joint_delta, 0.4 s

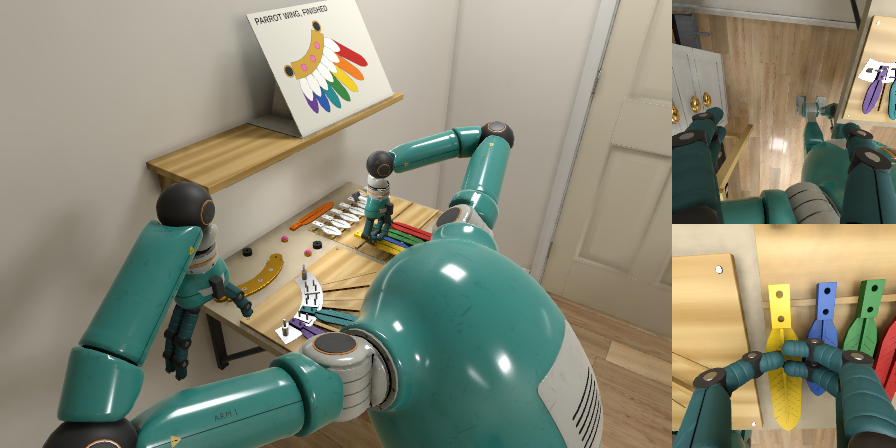R joints 85 114 -51 134 -75 78 -41, 374 -342 37, 2 1 -100, -3 -100 -1, 0, tips 0 -8 130, 12 7 131, -12 7 131. L joints 112 102 -27 130 -44 115 -18, 299 288 235, 0 0 -100, 0 -100 0, 126, tips 0 75 145, 12 -74 147, -12 -74 147. Torso joints 310. Base. Camera -172 605 774, 50 -69 -53, -82 -58 -2

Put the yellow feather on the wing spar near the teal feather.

R551377527541484578560500t500506495i500494497m500496497 L499500500500500500499500 B500500500
